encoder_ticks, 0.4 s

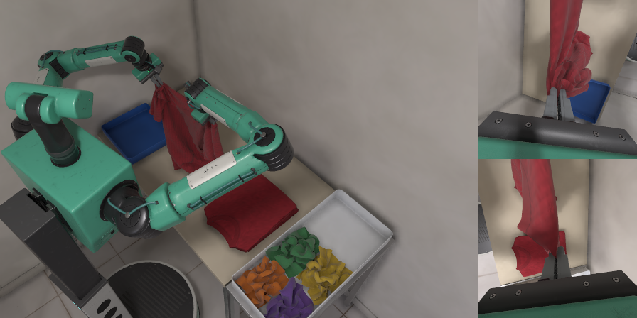R joints 119 33 -110 116 -90 69 -4, 554 -90 484, 34 6 -94, 94 -7 34, 3. L joints 79 49 -63 116 75 -98 -40, 577 215 483, 33 -7 -94, -92 20 -34, 4. Torso joints 858. Base. Camera -180 -787 1543, 48 38 -79, 62 -79 0
3398,2424,797,3372,1027,2839,2000,3,2948,2604,1330,3373,2907,938,1592,4,858,0,0,2048

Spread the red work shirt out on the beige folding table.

3394,2422,793,3373,1020,2834,2006,0,2945,2607,1325,3376,2902,944,1593,0,889,0,0,2048
